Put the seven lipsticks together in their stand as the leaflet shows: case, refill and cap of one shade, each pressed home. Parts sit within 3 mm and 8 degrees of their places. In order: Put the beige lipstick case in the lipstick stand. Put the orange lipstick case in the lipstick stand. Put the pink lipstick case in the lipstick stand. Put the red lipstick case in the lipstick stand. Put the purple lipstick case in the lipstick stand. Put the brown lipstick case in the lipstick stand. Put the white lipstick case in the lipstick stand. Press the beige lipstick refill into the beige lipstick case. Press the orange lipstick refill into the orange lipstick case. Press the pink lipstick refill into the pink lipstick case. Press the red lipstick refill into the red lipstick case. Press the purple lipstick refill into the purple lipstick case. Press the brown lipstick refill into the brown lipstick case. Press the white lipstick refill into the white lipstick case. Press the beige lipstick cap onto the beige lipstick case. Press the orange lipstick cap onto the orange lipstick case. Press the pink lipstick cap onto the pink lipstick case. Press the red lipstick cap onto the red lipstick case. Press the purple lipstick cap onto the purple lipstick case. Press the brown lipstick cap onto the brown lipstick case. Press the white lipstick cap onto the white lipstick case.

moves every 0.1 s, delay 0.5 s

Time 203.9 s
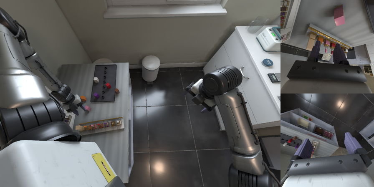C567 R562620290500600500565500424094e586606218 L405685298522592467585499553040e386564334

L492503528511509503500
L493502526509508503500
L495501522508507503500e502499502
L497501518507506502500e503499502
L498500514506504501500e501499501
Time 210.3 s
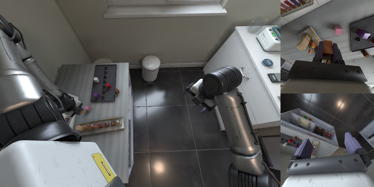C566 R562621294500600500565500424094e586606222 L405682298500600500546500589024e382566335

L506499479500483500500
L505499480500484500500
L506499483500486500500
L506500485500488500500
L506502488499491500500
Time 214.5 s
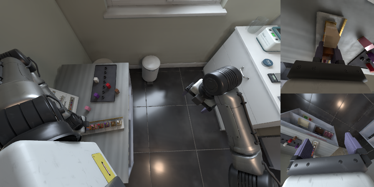C566 R562621294500600500565500424094e586606222 L413697276500600500484500599024e376595323

hold
hold
L500499500
L500498500
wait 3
L500501500
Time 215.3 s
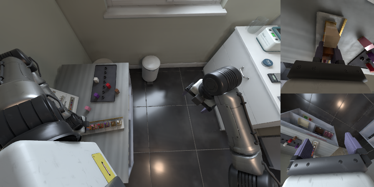C566 R562621294500600500565500424094e586606222 L413697276500600500484500599024e377595324

L500502500
L500503500
hold
L500502501
hold
hold
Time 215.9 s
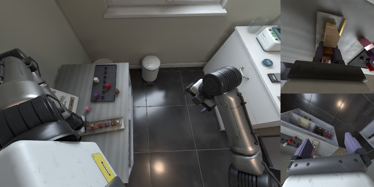C566 R562621294500600500565500424094e586606222 L413697276500600500484500599024e377595324

L500501500500500500516
L500500500
hold
hold
hold
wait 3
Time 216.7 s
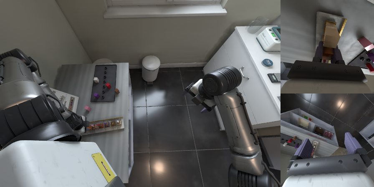C566 R562621294500600500565500424094e586606222 L413697276500600499484500599028e377595324

L500496499
L500491499
L499482500
L498474502500501500500
L496473513500506500500
L494477525500512500500
L492485536500515500500
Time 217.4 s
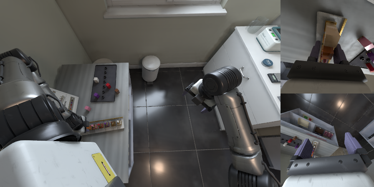C566 R562621294500600500565500424094e586606222 L413696276500600500484500599040e377595324

L491494542500517500500
L491500543500518500500
L492504542500518500500
L492511541500517499500
L492519538500516499500
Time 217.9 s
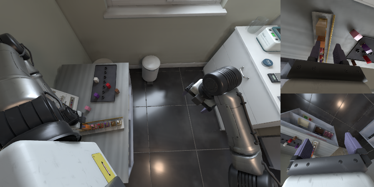C566 R562621294500600500565500424094e586606222 L411684283499600500495500600040e378582329

L494529527500512500500
L497536515501507500500
L499535505
L499529501
L499523501
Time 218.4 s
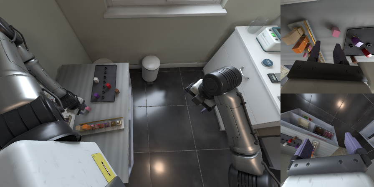C566 R562621294500600500565500424094e586606222 L407686304500600500526500597040e381568334

L500519501
L500515500
L500511500
L499507500
L499504500
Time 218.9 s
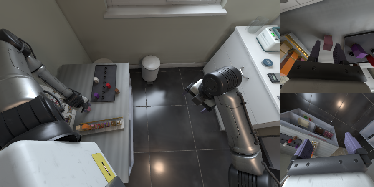C566 R562621294500600500565500424094e586606222 L405703310500600500535500594040e380580331

hold
hold
L500500500500500500479
hold
hold
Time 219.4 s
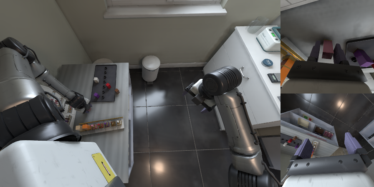C566 R562621294500600500565500424094e586606222 L405709310500600500534500594040e379587329

hold
hold
hold
hold
L500500500500500500492
hold
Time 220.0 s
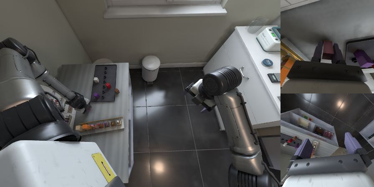C566 R562621294500600500565500424094e586606222 L405709310500600500534500594024e379588329

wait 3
L500495501
L500488501
L499477500
L498468499
L501460496499498500500
L506457492499496500500
L512461481500492500500
L516469471500488500500
L520481464500484500500
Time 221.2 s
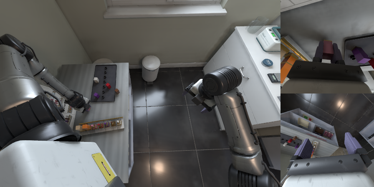C566 R562621294500600500565500424094e586606222 L405704310500600500534500594024e379583330

L522490462500482500500
L523497461500483500500
L520499462500484500500
L518500468499486500500
L516500474499488500500
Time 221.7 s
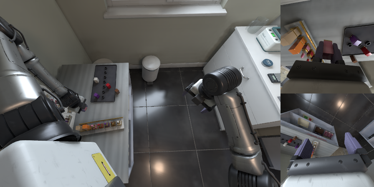C566 R562621294500600500565500424094e586606222 L409685303500600500524500597024e382568334

L513502480500491500500
L510505484500493500500
L506507490500496500500
L502507496
L500505500
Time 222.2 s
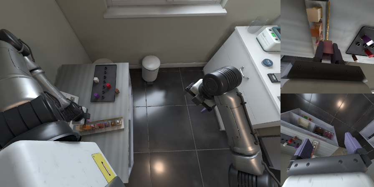C566 R562621294500600500565500424094e586606222 L419682285500600500495500600024e379581330

L499503500
L500502500
hold
L500500500
hold
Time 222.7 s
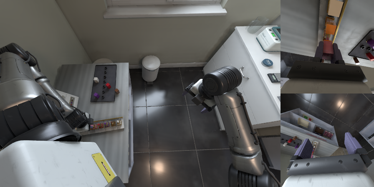C566 R562621294500600500565500424094e586606222 L424684278500600500484500599024e378591326

hold
L500501500
L500503500
L500504500
L500505500
L500506500
L500506500
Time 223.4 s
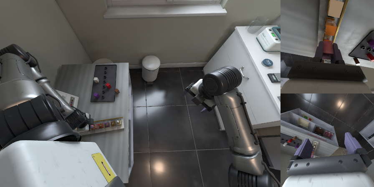C566 R562621294500600500565500424094e586606222 L424685278500600500484500599024e378592326

L500506500
L500506500
L500506501
L500506501
L500506501
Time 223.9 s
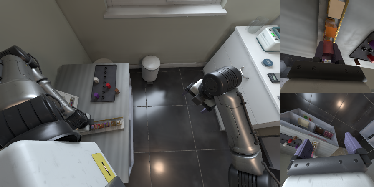C566 R562621294500600500565500424094e586606222 L424688278500600500484500599024e378593325

L500505500
L500505500
L501506500
L501506500
L501506500
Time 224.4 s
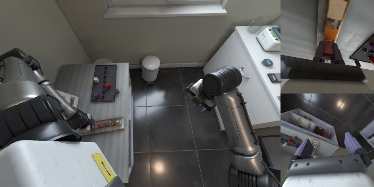C566 R562621294500600500565500424094e586606222 L424691278500600500484500599024e378595324

L500505500
L500505500
L500505500
L500505500
L499504500
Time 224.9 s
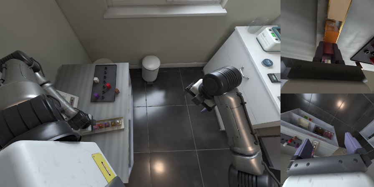C566 R562621294500600500565500424094e586606222 L424694278500600500484500599024e378598324

L499504500
L499504500
L499505500
L500500500
hold
